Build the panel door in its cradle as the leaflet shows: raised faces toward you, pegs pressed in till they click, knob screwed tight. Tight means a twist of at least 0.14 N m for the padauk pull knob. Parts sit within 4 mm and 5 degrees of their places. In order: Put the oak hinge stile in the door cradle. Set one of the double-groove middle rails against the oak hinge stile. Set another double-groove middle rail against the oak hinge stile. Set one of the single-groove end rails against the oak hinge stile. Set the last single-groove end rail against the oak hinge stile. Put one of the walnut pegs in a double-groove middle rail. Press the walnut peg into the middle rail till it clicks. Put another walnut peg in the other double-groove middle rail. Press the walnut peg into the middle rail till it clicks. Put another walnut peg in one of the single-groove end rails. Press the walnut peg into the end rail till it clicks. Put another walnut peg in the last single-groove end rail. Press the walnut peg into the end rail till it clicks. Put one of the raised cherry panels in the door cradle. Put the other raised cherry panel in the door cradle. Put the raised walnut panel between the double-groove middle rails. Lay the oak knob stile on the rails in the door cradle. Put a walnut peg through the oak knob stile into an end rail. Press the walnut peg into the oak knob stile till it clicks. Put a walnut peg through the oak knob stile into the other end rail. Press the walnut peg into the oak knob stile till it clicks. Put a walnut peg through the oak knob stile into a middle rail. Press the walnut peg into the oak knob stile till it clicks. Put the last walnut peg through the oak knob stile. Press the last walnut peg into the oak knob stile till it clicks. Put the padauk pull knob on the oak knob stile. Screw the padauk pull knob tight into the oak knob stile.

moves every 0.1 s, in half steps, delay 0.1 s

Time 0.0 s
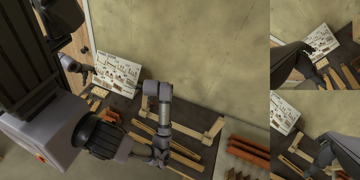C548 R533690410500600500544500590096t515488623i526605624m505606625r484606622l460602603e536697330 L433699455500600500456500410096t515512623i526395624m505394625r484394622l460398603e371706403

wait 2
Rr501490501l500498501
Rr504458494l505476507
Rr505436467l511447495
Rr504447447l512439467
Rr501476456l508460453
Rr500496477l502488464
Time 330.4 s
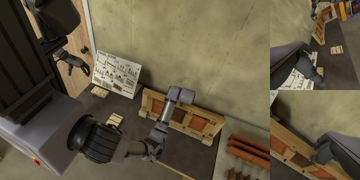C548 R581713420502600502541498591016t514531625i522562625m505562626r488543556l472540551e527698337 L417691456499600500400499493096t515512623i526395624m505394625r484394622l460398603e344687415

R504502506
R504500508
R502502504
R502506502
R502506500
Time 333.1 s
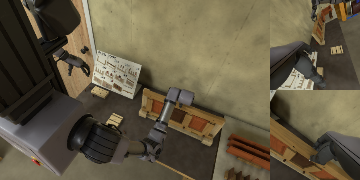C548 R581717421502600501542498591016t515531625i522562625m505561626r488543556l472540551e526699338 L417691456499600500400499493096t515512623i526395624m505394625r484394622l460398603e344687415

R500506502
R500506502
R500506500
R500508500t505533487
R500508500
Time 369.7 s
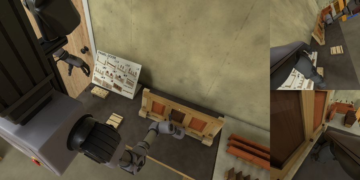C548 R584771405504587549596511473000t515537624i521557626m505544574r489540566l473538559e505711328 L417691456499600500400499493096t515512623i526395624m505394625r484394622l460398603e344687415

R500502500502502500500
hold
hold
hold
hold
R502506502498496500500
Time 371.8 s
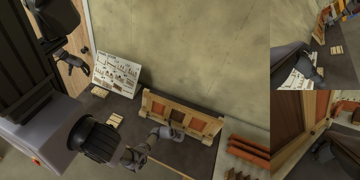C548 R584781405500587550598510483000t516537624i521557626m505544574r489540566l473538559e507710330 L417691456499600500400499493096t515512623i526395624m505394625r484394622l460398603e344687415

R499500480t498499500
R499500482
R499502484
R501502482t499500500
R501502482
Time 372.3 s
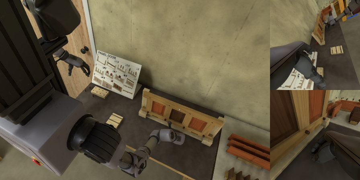C548 R584781400500587550598510483000t515536624i521557626m505544574r489540566l473538559e506711325 L417691456499600500400499493096t515512623i526395624m505394625r484394622l460398603e344687415

R499502480
R499502482
R499502482
R499502482
R499502482
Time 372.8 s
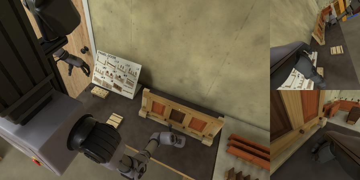C548 R584781395500587550598510483000t515536624i521557626m505544574r489540566l473538559e506712319 L417691456499600500400499493096t515512623i526395624m505394625r484394622l460398603e344687415

R499502480
R499500480
R499500482
R499500488t498501500
R500498494
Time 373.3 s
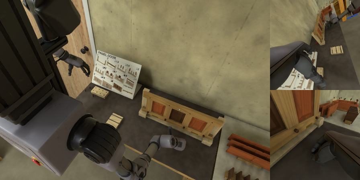C548 R584781390500587550598510483000t515536624i521557626m505544574r489540566l473538559e506712315 L417691456499600500400499493096t515512623i526395624m505394625r484394622l460398603e344687415

R500494500
R500486506t500500499
R499478510t501499500
R500466508t502499500
R500456502
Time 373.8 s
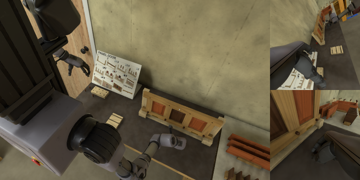C548 R584778391500587550598510483000t514537624i521557626m505544574r489540566l473538559e506712314 L417691456499600500400499493096t515512623i526395624m505394625r484394622l460398603e344687415

R502456500
R502466500
R500482500
hold
hold
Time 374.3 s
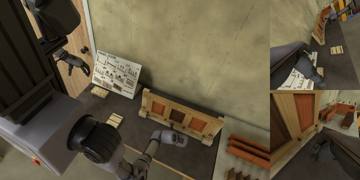C548 R584769391500587550598510483000t515536624i521557626m505544574r489540566l473538559e507712310 L417691456499600500400499493096t515512623i526395624m505394625r484394622l460398603e344687415

hold
Rt500499501i500502501
Rt499489502i501514503
Rt500473503i503531503
Rt500459499i503536500
Rt501465497i503533496
Rt500476496i502520496
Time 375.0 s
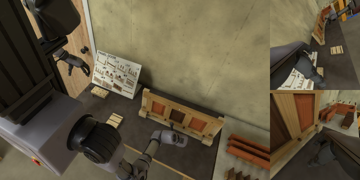C548 R584769391500587550598510483047t515505627i524590628m505544574r489540566l473538559e507712310 L417691456499600500400499493096t515512623i526395624m505394625r484394622l460398603e344687415

hold
hold
hold
R498500500500494500500t500499500
R496500498500488500500t500505501i499495501
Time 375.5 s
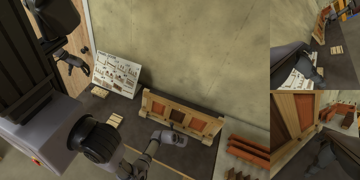C548 R583769391499587550598510484071t515488623i526605625m505544574r489540566l473538559e507712310 L417691456499600500400499493096t515512623i526395624m505394625r484394622l460398603e344687415

R492500492500478498500t500509501i499492501
R487500487500468498500t500512501i499489501
R485500487502460500500t500512501i499490500
R483502487502456500500i499490495
R483500485500454498500i499489490
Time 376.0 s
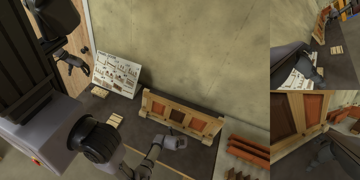C548 R580769389486587548599510511050t515502627i525591626m505544574r489540566l473538559e509710302 L417691456499600500400499493096t515512623i526395624m505394625r484394622l460398603e344687415

R481500485500454498500t500501497i499490487
R481502485500456500500t500504492i499490488
R481504485500456500500t500508488i499491493
R479506481500456500500t500509485i499490497
R477504481502458500500t500510490i499495500
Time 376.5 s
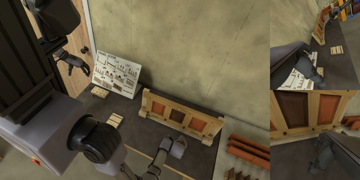C548 R573770384468587537584508554031t515512614i523573610m505544574r489540566l473538559e517705292 L417691456499600500400499493096t515512623i526395624m505394625r484394622l460398603e344687415

R477504483502462500500t500510495i499495500
R481506485500468500500t500511498i499496500
R487504487500476500500t501506499
R494502494500486500500
Rt500501500
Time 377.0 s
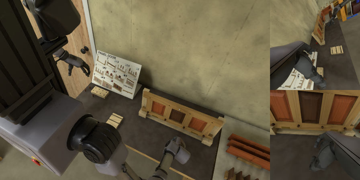C548 R568771380460587529568507573016t516524608i523566610m505544574r489540566l473538559e521702289 L417691456499600500400499493096t515512623i526395624m505394625r484394622l460398603e344687415

R500500500
Rt500502500
Rt500499500i500498500
Rt500501500i500499500 B501499500
Rt500501500i500501500 B506493500
Ri500501500 B515481500
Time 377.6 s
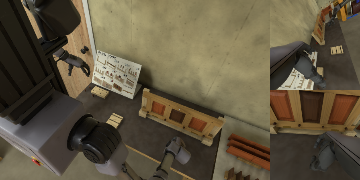C548 R568772380460587528567507574014t516525608i523565610m505544574r489540566l473538559e522701289 L417691456499600500400499493096t515512623i526395624m505394625r484394622l460398603e344687415

B525470500
B530465500
B529466501
R498500500 B523473501
B513485500
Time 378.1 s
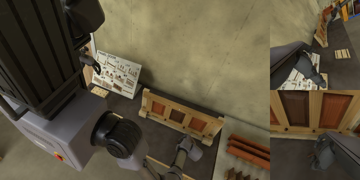C548 R588771385460587528567507574013t516526608i523566610m505544574r489540566l473538559e541701293 L436691461499600500400499493096t515512623i526395624m505394625r484394622l460398603e363687419

hold
hold
hold
hold
hold
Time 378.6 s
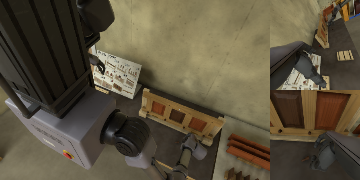C548 R592772386460587528567507574013t516526608i523566610m505544574r489540566l473538559e546701295 L440691462499600500400499493096t515512623i526395624m505394625r484394622l460398603e368687421

hold
R498502500500496500500
R496502498500490500500
R494506496500480500500
R490510495500472500500
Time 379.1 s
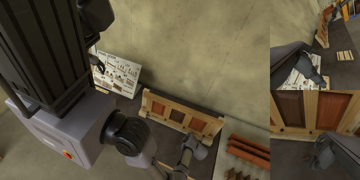C548 R591772385458587525561507579013t516526608i523566610m505544574r489540566l473538559e547701295 L440691462499600500400499493096t515512623i526395624m505394625r484394622l460398603e368687421

R484512497500464498500
R482514499500458498500
R486518505500456500500
R487520513500454500500
R489520521500458498500
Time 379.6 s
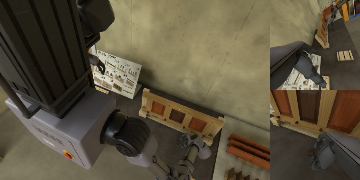C548 R587776385453588510531506595013t516526608i523566610m505544574r489540566l473538559e551701303 L440691462499600500400499493096t515512623i526395624m505394625r484394622l460398603e368687421

R491518523500466498500
R493512518500476500500
R497506512498484500500
R500504504
hold
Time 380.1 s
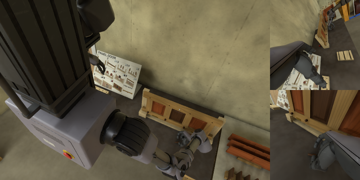C548 R585780389452588498506506600013t516526608i523566610m505544574r489540566l473538559e553701320 L440691462499600500400499493096t515512623i526395624m505394625r484394622l460398603e368687421

hold
hold
R500502500500504500500
R500504498502508500500
R502508496502514500500
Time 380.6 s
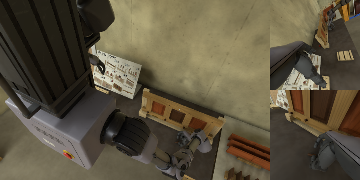C548 R585780389452588499508506599013t516526608i523566610m505544574r489540566l473538559e553701320 L440691462499600500400499493096t515512623i526395624m505394625r484394622l460398603e368687421

R504514494500518498500
R502518496500514498500
R500520496500510500500
R502516500500506500500
R500510500
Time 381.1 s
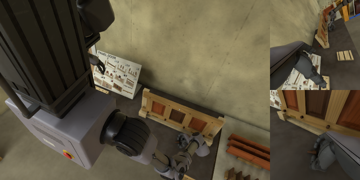C548 R586785388453588505520505598013t516526608i523566610m505544574r489540566l473538559e551702317 L440691462499600500400499493096t515512623i526395624m505394625r484394622l460398603e368687421

hold
R500502500
hold
Rt500503500i500496500
Rt499504500i499495500
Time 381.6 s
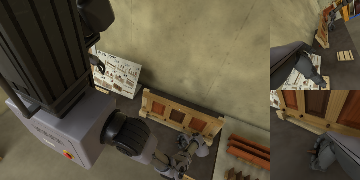C548 R586785388453588505521505598013t516527608i523565610m505544574r489540566l473538559e551702318 L440691462499600500400499493096t515512623i526395624m505394625r484394622l460398603e368687421

Ri499495500
Rt499503501i499495500
Ri500495500
Rt500502501i500495500
R498502500t500503500i500495500
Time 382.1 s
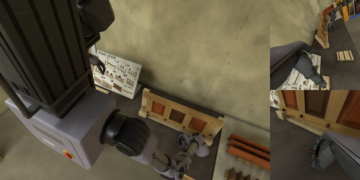C548 R586785388453588505521505598005t516531608i522558610m505544574r489540566l473538559e551702318 L440691462499600500400499493096t515512623i526395624m505394625r484394622l460398603e368687421

Rt499504500i499495500
Rt500500499i500498499
Rt500503499i500496497m500500498r500500498l500500499
Rt501506497i500494495m500500497r500500497l500500497
Rm500500497
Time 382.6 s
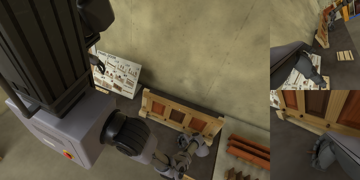C548 R586785388453588505521505598002t516532608i522555609m505544573r489540565l473538559e551703318 L440691462499600500400499493096t515512623i526395624m505394625r484394622l460398603e368687421

Rt500508498i499493497m500500497r500500497
R500498500t500504499i500497499m500500497r500500497l500500498
R500490500t500505499i500496498m500500497l500500498
R500478500500502502500t501504499i500496498m500500497r500500497l500500498
R504462498500504502500t501503499i500497499m500500497l500501498
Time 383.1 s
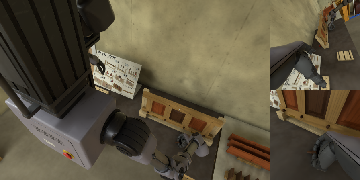C548 R586784388453588505521505598001t515532608i522554609m505544568r489540561l473538555e550703317 L440691462499600500400499493096t515512623i526395624m505394625r484394622l460398603e368687421

R508452494496508506500r500501498
R512446493493514512500t501504498i500497498
R521444491489522517500t501505498i499496497m500501499r500501499l500501499
R527450488487528521500i500495497m500501498r500501499l500501498
R531450486484532525500t502506498i500494497r500501498
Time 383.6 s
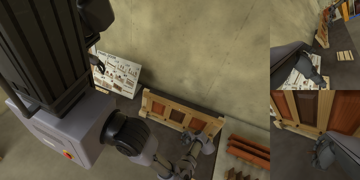C548 R589770386445583506533515593002t515532608i522554609m505544565r488542558l472539553e554700308 L440691462499600500400499493096t515512623i526395624m505394625r484394622l460398603e368687421

R529454484482534525500t502507497m500500498
R529458486482536525500t502508497i500493497
R527464490482536527500
R524468493482536529500t502509497
R524472495480536529500t502507497r500501499l500501499
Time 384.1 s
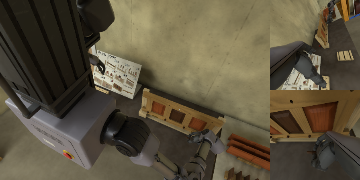C548 R597757383428568516556542571001t515533608i521554610m505544563r488542556l472540551e562692302 L440691462499600500400499493096t515512623i526395624m505394625r484394622l460398603e368687421

R522476495480536527500i500494497
R520476495482538527500t502506498i500495498
R518476495482538527500i500494497
R518476495480536527500i500495497
R520476497480538529500t501504498i500496498m500500501r500499501l500499501
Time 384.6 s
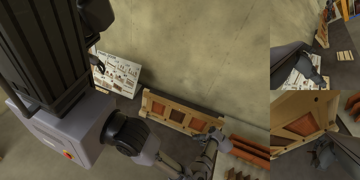C548 R601751382421553531562566543002t515533609i521554610m505544563r488543555l472541551e565689301 L440691462499600500400499493096t515512623i526395624m505394625r484394622l460398603e368687421

R522476497480538529500r500499502l500499502
R520476497480538529500t501505498m500500502
R520476497480538527500r500499502
R522476497480538527500
R522476497480536527500m500500501
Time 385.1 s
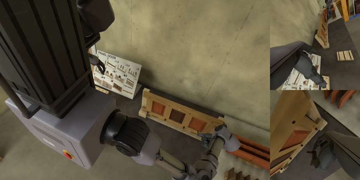C548 R607743382424540551550586508002t515532609i521554610m505544565r488542558l472540552e569685302 L440691462499600500400499493096t515512623i526395624m505394625r484394622l460398603e368687421

R522476497480536529500
R522474499480538529500
R524470499482538527500t502505498
R528464502482536527500
R530462504483530523500
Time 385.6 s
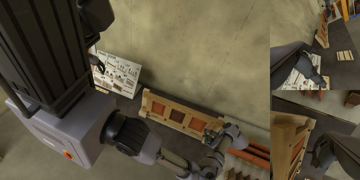C548 R614735382437532571523595478002t515532609i521554610m505544566r488542558l472540552e572681304 L440691462499600500400499493096t515512623i526395624m505394625r484394622l460398603e368687421

R527466510487524519500
R525476514491518514500
R519490519496510506500
R511498519498504502500
R507502512l500499501
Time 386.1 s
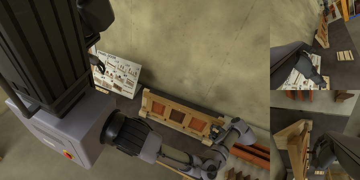C548 R621729386446531578505594467002t516532609i521554610m505544566r488542558l472540552e576678311 L440691462499600500400499493096t515512623i526395624m505394625r484394622l460398603e368687421

R504502506
R500502502500500500500
hold
hold
R502500502
R502498504
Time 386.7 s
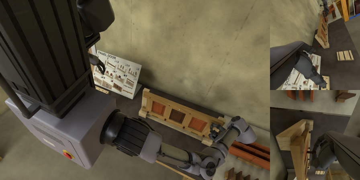C548 R622729387446531578505594466002t516532609i521554610m505544566r488542558l473539553e575679315 L440691462499600500400499493096t515512623i526395624m505394625r484394622l460398603e368687421

R504498506502500500500
R504498508502498498500
R504500508
R502500508
R502500506
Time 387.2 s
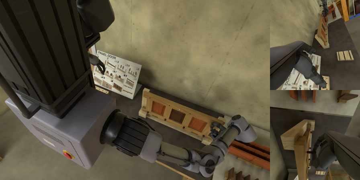C548 R623729390445530578506594467002t516532609i521554610m505544566r488542558l473539553e576679318 L440691462499600500400499493096t515512623i526395624m505394625r484394622l460398603e368687421

R504500504
R504500504
R502500506
R502500506
R502500506
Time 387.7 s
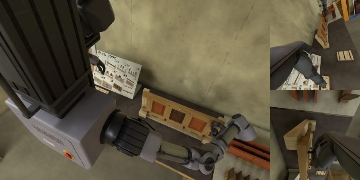C548 R623729391445530578506594467002t516532609i521554610m505544566r488542558l473539553e576679321 L440691462499600500400499493096t515512623i526395624m505394625r484394622l460398603e368687421

R504500506
R504500506
R500500500
Rt502506498i499495497m500500499l500501499
Rr500501499
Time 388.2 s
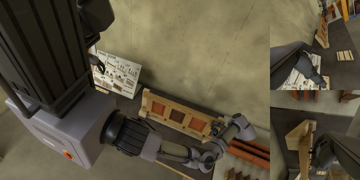C548 R624729391445530578506594467002t516532609i521554610m505544566r488542558l473539553e576679321 L440691462499600500400499493096t515512623i526395624m505394625r484394622l460398603e368687421

hold
Rm500500499l500500499
hold
Rt502505498i500496498
R500500504m500500501
R502500508r500499501l500500501
R503498510502500500500
R503498510t502506497
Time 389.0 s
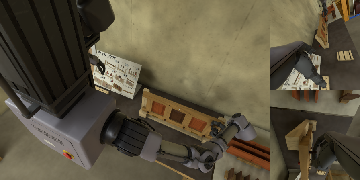C548 R624729392445531578506594467002t515532608i521554610m505544565r488542557l472540552e576679322 L440691462499600500400499493096t515512623i526395624m505394625r484394622l460398603e368687421

R504500508t502507497i499495497m500500499r500501499l500500499
Ri499494496m500500498
Rt503508497i500493496r500501498l500501499
R500498502t503509497i499492496l500501499
Rt503509496
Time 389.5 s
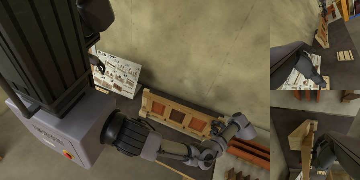C548 R624729393445530578506595468002t515533608i521554610m505545564r488543557l472540552e576678324 L440691462499600500400499493096t515512623i526395624m505394625r484394622l460398603e368687421

hold
Rt502507497i500494497
Rt501502499i500498499
Rt500499500i500501500
hold
Rt500499500i500501500
Rt500499500i500501500
Rt500496500i500503500
Rt500493500i501509499m500499503r500499503l500499503
Ri501511499m500500506r500498506l501498505
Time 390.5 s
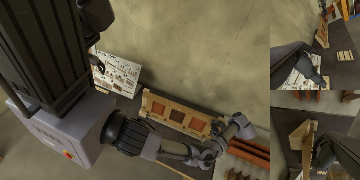C548 R624729393445530578506595468005t515531608i522557610m505544563r488543556l472540551e576678324 L440691462499600500400499493096t515512623i526395624m505394625r484394622l460398603e368687421

Rt501497500i501507500m500500506r500497507l501498506
Rt500501500m500500506r500499506l500498505
R498500494t500502500m500499505r500500504
R495500488r500500503l500500502
R491500477500502500500m500500503
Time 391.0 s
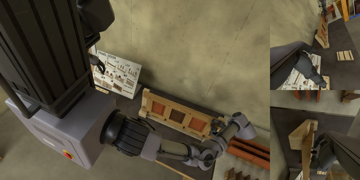C548 R624729393445530578506595468013t515527608i523566610m505543572r489540565l473537558e576679322 L440691462499600500400499493096t515512623i526395624m505394625r484394622l460398603e368687421

R488500469500508500500l500500501
R490500471502516502500
R491498475502524502500
R493496480502532500500
R495494482504534500500
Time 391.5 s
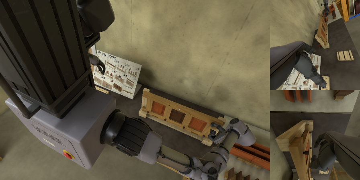C548 R622729387455529584502595468013t515527608i523566610m505544574r489540566l473538559e575677306 L440691462499600500400499493096t515512623i526395624m505394625r484394622l460398603e368687421

R495494486504534502500
R497496488504532502500
R497498490504524502500
R498498492502516500500
R500498496
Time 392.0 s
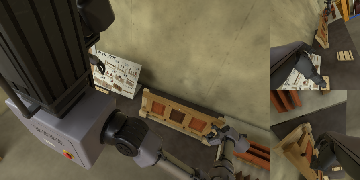C548 R621728383481526595492596472013t515527608i523566610m505544574r489540566l473538559e576667288 L440691462499600500400499493096t515512623i526395624m505394625r484394622l460398603e368687421

hold
hold
R500500500t500499501i500501502
Rt500494508i501509510
Rt500480515i502523516
Rt500469514i503533512
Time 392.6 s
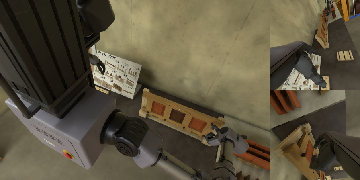C548 R622727383484526595491596472019t515524613i523572617m505544574r489540566l473538559e576665286 L440691462499600500400499493096t515512623i526395624m505394625r484394622l460398603e368687421

Rt500468507i502527505
Rt500479500i501513500
Rt500490498i500506499
hold
hold
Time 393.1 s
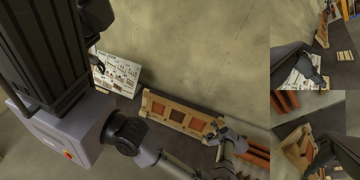C548 R622727383484526595491596472070t515489623i526603625m505544574r489540566l473538559e576665286 L440691462499600500400499493096t515512623i526395624m505394625r484394622l460398603e368687421

Rt500506501i499496501
Rt500510502i499495501
Rt500509501
Rt500506500i500500499
Rt500504500
